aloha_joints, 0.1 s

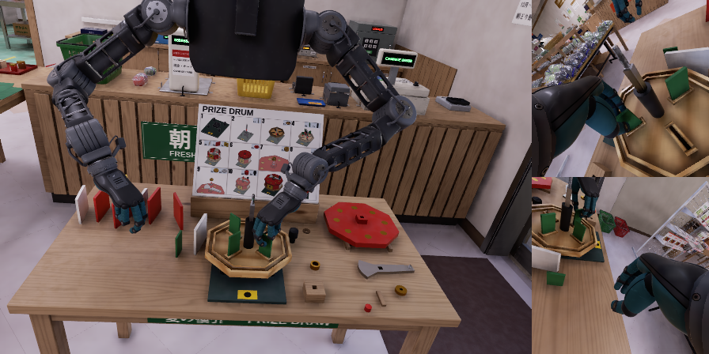R joints 13 52 -31 104 68 -54 -29, 478 -248 972, -1 0 -100, 60 80 -1, 21, tips 15 29 124, 23 64 125, 6 65 125, -10 40 66. L joints 32 47 -70 107 39 -38 12, 437 94 915, 3 -4 -100, -64 77 -4, 18, tips 16 -31 124, 24 -64 125, 7 -63 125, -10 -42 58. Torso joints 529. Base. Camera 1208 -11 1516, -88 9 -47, 5 99 10
[0.559, 0.817, -1.224, 1.863, 0.683, -0.671, 0.204, 0.19, 0.016, -0.031, 0.124, 0.024, -0.064, 0.125, 0.007, -0.063, 0.125, -0.010, -0.042, 0.058, 0.233, 0.915, -0.545, 1.822, 1.191, -0.944, -0.507, 0.22, 0.015, 0.029, 0.124, 0.023, 0.064, 0.125, 0.006, 0.065, 0.125, -0.010, 0.040, 0.066, 0.529, 0.000, 0.000, 0.000]

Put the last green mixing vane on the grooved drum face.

[0.559, 0.817, -1.223, 1.864, 0.683, -0.670, 0.204, 0.21, 0.015, -0.029, 0.125, 0.024, -0.065, 0.125, 0.007, -0.064, 0.125, -0.010, -0.040, 0.064, 0.233, 0.915, -0.545, 1.822, 1.191, -0.944, -0.506, 0.22, 0.015, 0.029, 0.124, 0.023, 0.064, 0.125, 0.006, 0.065, 0.125, -0.010, 0.040, 0.066, 0.529, 0.000, 0.000, 0.000]
